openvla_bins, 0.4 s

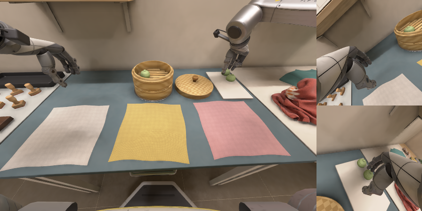R 374 -196 570, 0 70 72, 83 -40 39, 59, tips 12 13 134, 26 88 135, 7 89 136, -11 43 71. L -318 -103 378, 0 62 79, 0 79 -62, 55, tips 13 -15 134, 24 -86 136, 7 -86 135, -11 -87 131. Base. Head 0 46. Camera 1154, 0 -69 -72

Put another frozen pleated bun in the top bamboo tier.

161 143 151 127 131 130 146 128 128 128 128 128 128 128 128 128 128 128 128 128 128 128 128 128 128 135 128 128 128 128 128 128 128 128 128 128 128 128 128 128 128 128 128
